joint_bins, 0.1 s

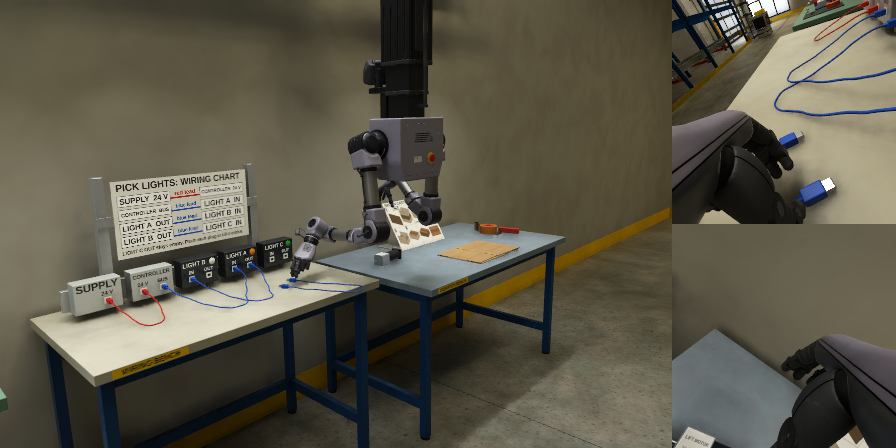R joints -3 0 141 0 -101 0, 385 -270 245, 0 0 -100, 100 0 0, 96, tips 15 -12 123, 26 105 124, 5 106 125, -16 106 122, -40 102 103. L joints -18 3 104 -35 -95 126, 272 412 43, 22 13 -97, 51 -86 0, 32, tips 15 -23 124, 23 -70 125, 5 -70 125, -11 -40 66, -27 -37 59. Torso joints 605. Base. Camera -1462 1745 677, 73 -66 -19, -68 -74 -3

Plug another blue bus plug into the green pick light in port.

128 128 128 128 128 128 255 128 128 128 128 128 128 128 128 128 128 128 128 128 128 128 130 128 122 128 131 130 66 128 128 128 128 128 128 128 128 128 128 128 128 128 128 128 128 128 128 128
